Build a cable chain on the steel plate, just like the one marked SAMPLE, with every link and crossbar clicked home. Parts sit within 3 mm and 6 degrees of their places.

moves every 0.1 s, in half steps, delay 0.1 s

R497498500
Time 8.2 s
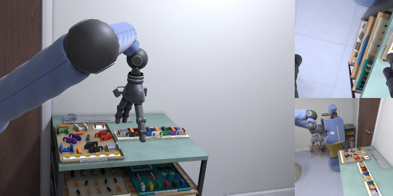C517 R499620536500600500451500587152t500408677i515590678m485590678e474529430

R497496500
R496490501e503498498
R497482502e502490499
R497476502e502482499
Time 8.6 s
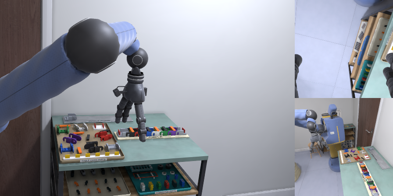C517 R499619536500600500451500587152t500408677i515590678m485590678e474529430

R497472500e503478498
R497464500e503470498
R496458501e503466498
R497452502e502462499
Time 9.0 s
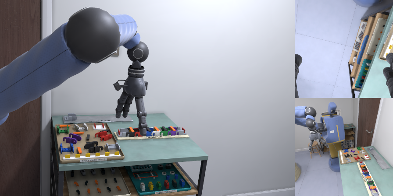C517 R500613536500600500451500587152t500408677i515590678m485590678e474523430

R497446502e500460497
R497446500e500460497
R497450500e500460497
R497454502e502462499
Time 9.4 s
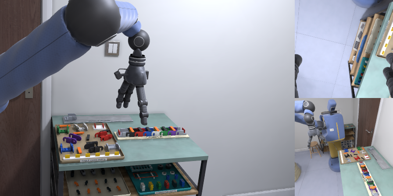C517 R499602536500600500451500587152t500408677i515590678m485590678e474514430

R497456502e502464499
R497460502e503466498
R497458500e503464498
R497456500e503462498
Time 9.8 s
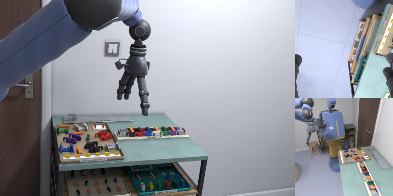C517 R500594536500600500451500587152t500408677i515590678m485590678e473505430

R496452501e502460496
R496454501e503462498
R497454502e503462498
R497456502e503462498
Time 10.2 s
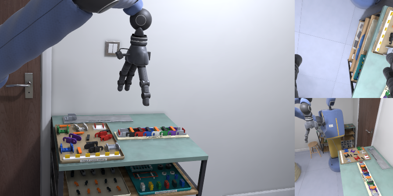C517 R499584536500600500451500587152t500408677i515590678m485590678e474496430

R496452501e503460498
R496454501e502460496
R496452501e502460496
R497454500e503462498
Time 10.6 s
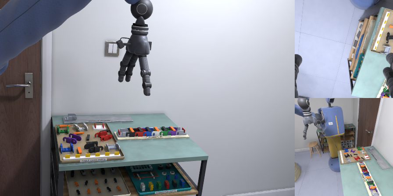C517 R499575536500600500451500587152t500408677i515590678m485590678e474487430

R498454501e503462498
R497452502e502462499
R496456501e503464498
R496454501e502462496
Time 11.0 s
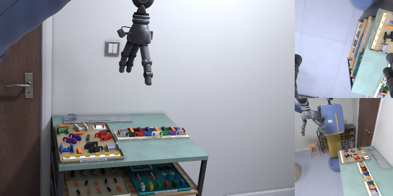C517 R500566536500600500451500587152t500408677i515590678m485590678e474478430

R496456501e503462498
R497452502e502460499
R496454501e503462498
R496452501e502460496
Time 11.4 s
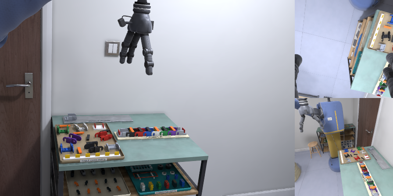C517 R500557536500600500451500587152t500408677i515590678m485590678e474469430

R496452501e502460496
R497456502e503462498
R497456502e503462498
R496456501e503462498
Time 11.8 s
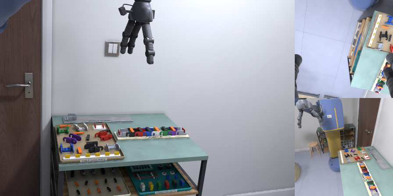C517 R500548536500600500451500587152t500408677i515590678m485590678e474460430

R496452501e502460496
R496450501e502460496
R496450501e502460496
R496454501e503462498
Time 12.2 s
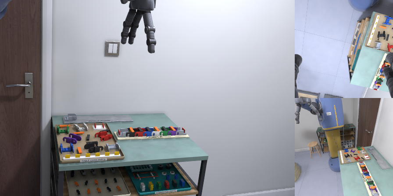C517 R500538536500600500451500587152t500408677i515590678m485590678e474450430

R497454502e503462498
R497454502e503462498
R496454501e502462496
R496456501e502462496
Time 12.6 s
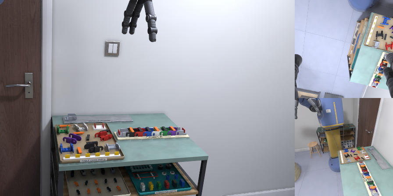C517 R500529536500600500451500587152t500408677i515590678m485590678e474441430

R496458501e502464496
R496464501e505468496
R496472501e506474495
R496478501e505482496
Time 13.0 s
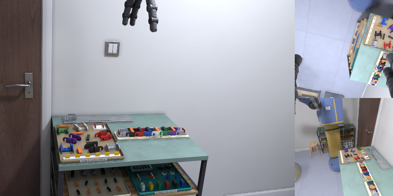C517 R499522536500600500451500587152t500408677i515590678m485590678e474433430

R496486501e502492496
hold
hold
hold
B500503504
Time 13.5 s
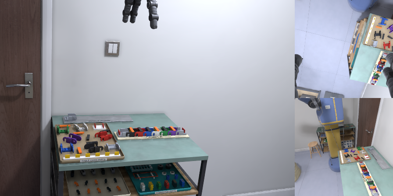C517 R500520536500600500451500587152t500408677i515590678m485590678e474429430

B500510515
B501521529
R494496512 B501531543
B500539556
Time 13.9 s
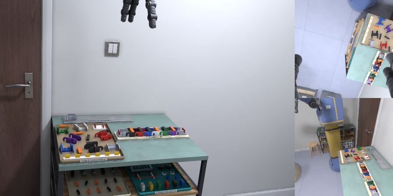C517 R497520546500600501448499585152t500408677i515590678m485590678e476429441

B499546566
B499551572
B500553574
B500552574
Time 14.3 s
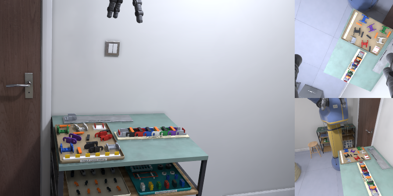C517 R480520595500600500433500574152t500408677i515590678m485590678e478429486

B499550571
B499545564
B500538553
B501528541
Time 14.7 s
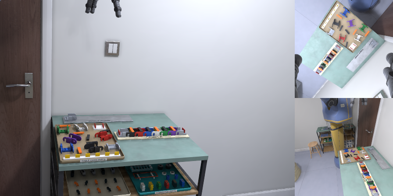C517 R451520641500600500420500559152t500408677i515590678m485590678e472429533

B501518526
hold
hold
hold
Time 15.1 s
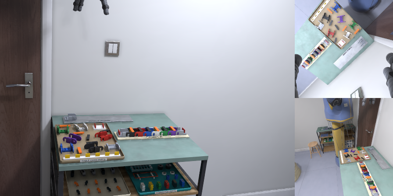C517 R437520658500600500415500552152t500408677i515590678m485590678e467430552

hold
hold
hold
hold
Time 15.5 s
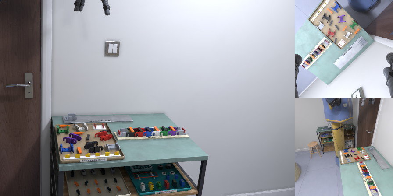C517 R438520657500600500415500553152t500408677i515590678m485590678e467429553

hold
hold
R502508483500502500500t500505500i500495500m500495500e502502483
R507524470500506500500t500512500i500488500m500488500e508510471
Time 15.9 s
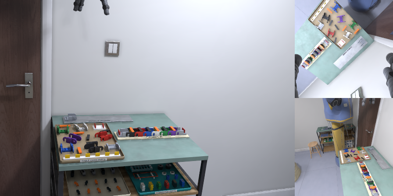C517 R438520658500600500415500553152t500408677i515590678m485590678e467429553

R516546445500514500500t500511500i500489500m500489500e526536448
R525566421500520500500t500510499i500490499m500490499e541562426
R534582396500524500500t500507500i500489500m500489500e548584401
R540590381502528499500t500506500i500489500m500489500e545598385
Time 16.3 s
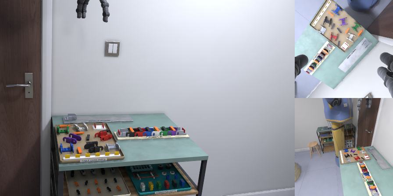C517 R442529647500600500420500560133t500421677i515577678m485577678e471435542

R539598377500528500500t500506500i500488500m500488500e536602379
R537600384499526498500t500507500i500489500m500489500e525596385
R530600407499522498500t500507500i500489500m500489500e518590408
R522600433499516498500t500508500i500488500m500488500e517586434
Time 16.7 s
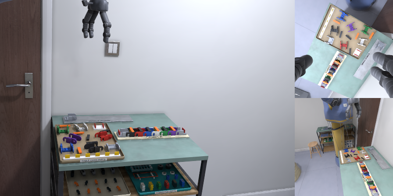C517 R451550622500600501433499575110t500430677i515562678m485562678e478455518

R511602462t500509500i500488500m500488500e517572467
R501600484499504498500t500509500i500495500m500495500e516556491
R496600498t500509500i500496500m500496500e515546506
R496600501t500509500e514542512
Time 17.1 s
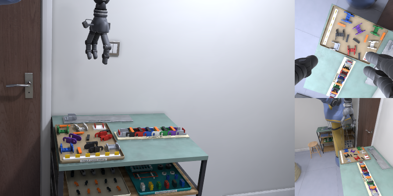C517 R454572612500600500439500579087t500440677i515549678m485549678e482469511

R496600498t500497500i500499500m500499500e514542512
R496600498t500505499i500493499m500493499e514542512
R497600500t500502500i500499500m500499500e513540517
R497598502t500504500e513536523
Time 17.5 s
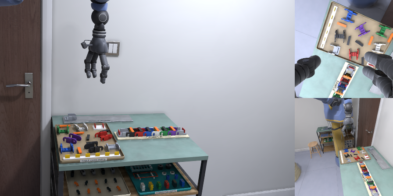C517 R454594612500600500440500580079t500445677i515547678m485547678e485475515

R496598501t500503500
R497598500t500503500
R499600498e511542524
R500600500e512538529
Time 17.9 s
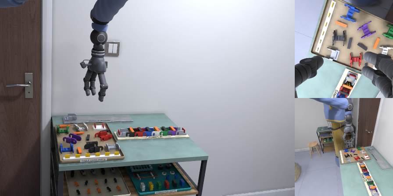C517 R454616612500600499440500580074t500450677i515547678m485547678e488482523

R498590501e510536530
R497576502
R497554502
R496532501e503534498
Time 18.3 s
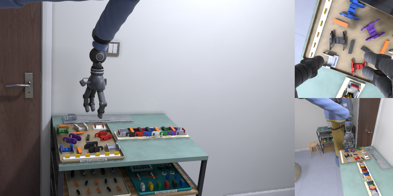C517 R454636613500600499440501580073t500451677i515547678m485547678e490488532

R498512501e502524489
R497502500e500516490
hold
hold
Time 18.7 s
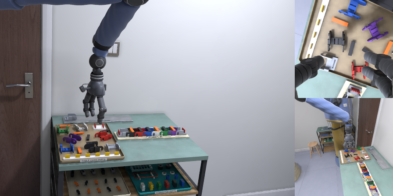C517 R454640613500600500440500580073t500451677i515547678m485547678e491492532

hold
hold
R497496500
R494494499
R493494500
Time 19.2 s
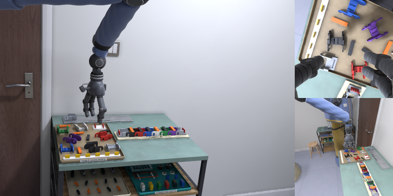C517 R454640613500600500440500580073t500451677i515547678m485547678e491492532

hold
hold
R499498498
R505508486e499524473
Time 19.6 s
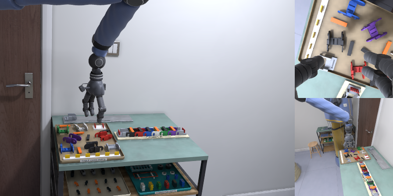C517 R454640613500600501440500580073t500451677i515547678m485547678e491492532

R511522474e499542456
R515550466
R513570467
R507582480
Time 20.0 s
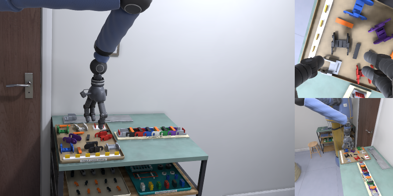C517 R456648608500600500440500580073t500451677i515547678m485547678e491499526

R500578493
R497558500
R499536498
R499514498
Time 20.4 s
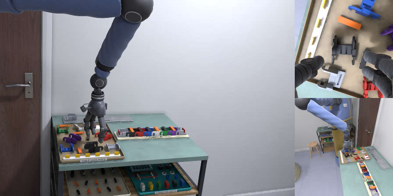C517 R457663606500600500440500580073t500451677i515547678m485547678e492506531

hold
hold
hold
R496504501t500503500i500497500m500497500e501514494
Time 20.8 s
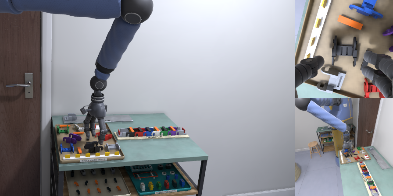C517 R457664606500600500440500580073t500451677i515547678m485547678e492507531

R497514500t500506499i500496499m500496499e500524490
R498530497t500503500i500498500m500498500e500536490
R499538496t500507499i500495499m500495499e498540494
R498534497t500499500i500500501m500500501e496540495
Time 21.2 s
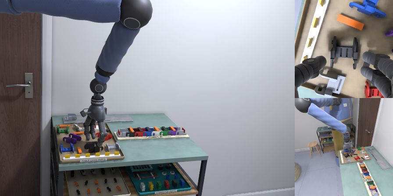C517 R457669606500600500440500580066t500455676i515544678m485544678e492511530

R497520500i500501500m500501500e498526491
R497508500e498514494
Ri500501500m500501500e498508494
hold
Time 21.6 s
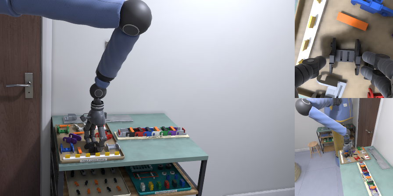C517 R457673606500600500440500580067t500455676i515544678m485544678e492516530

hold
Rt500504500i500496500m500496500
Rt500505500i500495500m500495500
Rt500505500i500495500m500495500
Rt500505500i500495500m500495500
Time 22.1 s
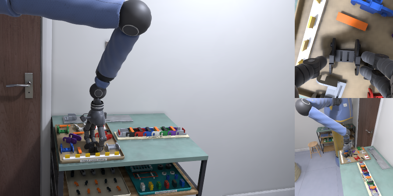C517 R457673606500600500440500580061t500457676i515541678m485541678e492517529

Rt500505500i500495500m500495500
Rt500505500i500495500m500495500
Rt500502500i500498500m500498500
Rt500507499i500495499m500495499
Rt500511497i500492498m500492498
Rt500512497i500491498m500491498
Rt500513497i500490498m500490498
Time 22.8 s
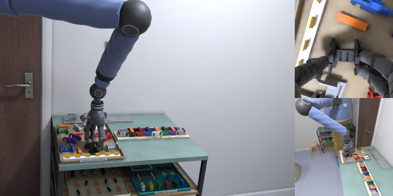C517 R457673606500600500440500580052t500462676i515537678m485537678e492517529

R498490501
R498482501e498504481
R497474500e496512468
R498468497e495512464
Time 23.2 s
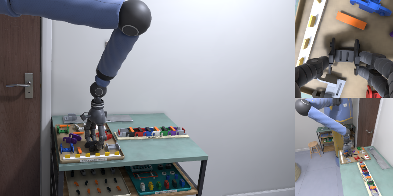C517 R457671606500600501440500580052t500462676i515537678m485537678e491517528

R497454502500496500500e493508470
R494448512499490498500e498498484
R486462528499476498500
R478482544497462500500
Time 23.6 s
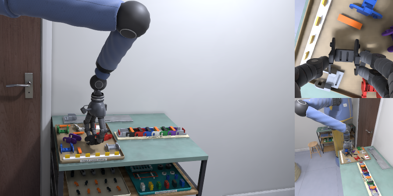C517 R457662608501600501435500576052t500462676i515537678m485537678e490518522

R469494564496444498500
R461496580498430497500e507502608
R456496587498422497500e506494616
R456494587498420497500
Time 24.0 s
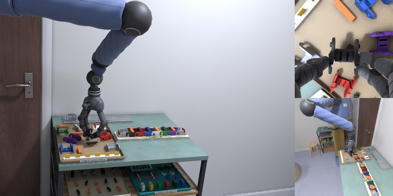C517 R451662622502600499409502542052t500462676i515537678m485537678e492518539

R454494588498420497500
R455496590500420497500e490498606
R455498590500420497500e486498604
R457498588502420496500e484492598
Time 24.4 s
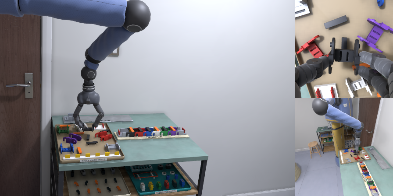C517 R442661640504600500401504484052t500462676i515537678m485537678e491517564

R457496588502420496500
R457496588502420496500
R456498587503420498500
R457498588503420498500e472490582
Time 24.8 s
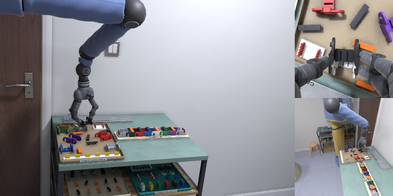C517 R433662660506600503427506432052t500462676i515537678m485537678e487515585

R458496590503420498500
R458496593503420498500
R458498590504420499500
R458496587504422499500
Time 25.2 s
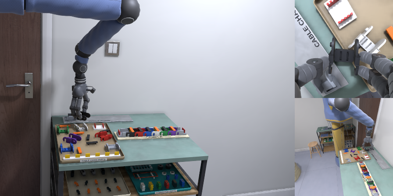C517 R425662679504600508477508403052t500462676i515537678m485537678e480513603

R464496578504430499500
R467498565504442499500e483522531
R477502545503458500500
R485506524503474500500
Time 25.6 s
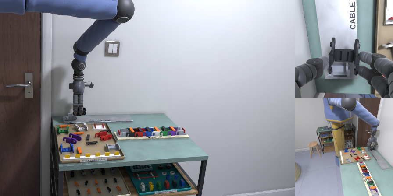C517 R418662695499599510524510403052t500462676i515537678m485537678e474514615

R493504510
R494500502
hold
R497496500500500500500
hold
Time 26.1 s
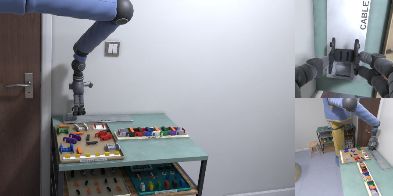C517 R417663697498599511531511406052t500462676i515537678m485537678e473515617

R497498500
R496502498500498500500
R495508496
R495510496
R496510501
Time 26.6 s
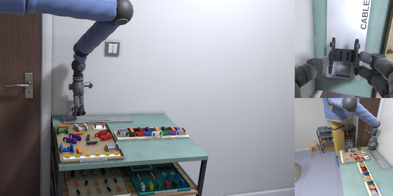C517 R416664697498599511532511406052t500462676i515537678m485537678e473516617

R495506504
R495500506497500500500
R495498506490500497500
R495502506485500494500
